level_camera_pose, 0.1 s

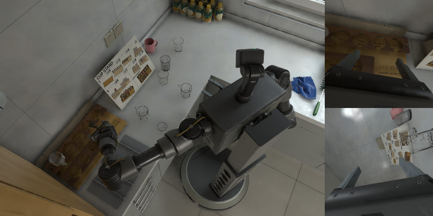R 213 1273 860, -82 -20 54, -24 97 -1, 110. L -458 1326 608, -59 67 45, 60 0 80, 103. Base. Camera 1468, -4 87 49, 100 5 0
R553818465418480554476597499110 L386831402441567545560500580103 B500500500

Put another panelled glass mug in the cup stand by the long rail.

L395831408450567555574500568103
